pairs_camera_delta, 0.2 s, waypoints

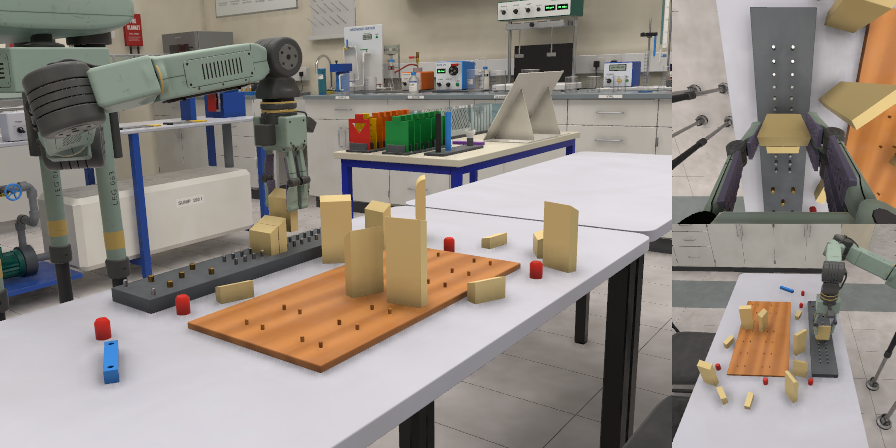R -94 -46 1234, 4 97 22, 76 12 -64, 53. Base. Camera 1081, -4 -98 -22

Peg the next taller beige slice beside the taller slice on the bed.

position x=-3 y=+9 z=-2 rotation rx=+0.0 ry=+0.0 rz=+0.2 grip=-13
